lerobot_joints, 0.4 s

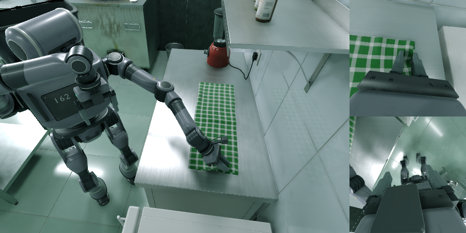R joints 134 -4 -103 62 -44 98 -116, 401 38 1217, 0 0 -100, 0 -100 0, 94. L joints 76 25 -78 39 -142 57 64, 726 393 922, 59 40 -70, 58 -81 2, 24. Torso joints 386. Camera 939 -52 1704, -55 42 -72, 61 79 -1
{"right_j1.pos": 134.5, "right_j2.pos": -4.2, "right_j3.pos": -103.4, "right_j4.pos": 61.6, "right_j5.pos": -43.6, "right_j6.pos": 98.2, "right_j7.pos": -116.1, "right_grip.pos": 100, "left_j1.pos": 75.9, "left_j2.pos": 24.8, "left_j3.pos": -77.7, "left_j4.pos": 39.3, "left_j5.pos": -142.1, "left_j6.pos": 56.8, "left_j7.pos": 63.7, "left_grip.pos": 25, "t1.pos": 386.4}

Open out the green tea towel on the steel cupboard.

{"right_j1.pos": 134.5, "right_j2.pos": -4.2, "right_j3.pos": -103.4, "right_j4.pos": 61.6, "right_j5.pos": -43.6, "right_j6.pos": 98.2, "right_j7.pos": -116.1, "right_grip.pos": 100, "left_j1.pos": 75.9, "left_j2.pos": 24.6, "left_j3.pos": -77.7, "left_j4.pos": 38.9, "left_j5.pos": -142.1, "left_j6.pos": 56.6, "left_j7.pos": 63.6, "left_grip.pos": 14, "t1.pos": 386.4}
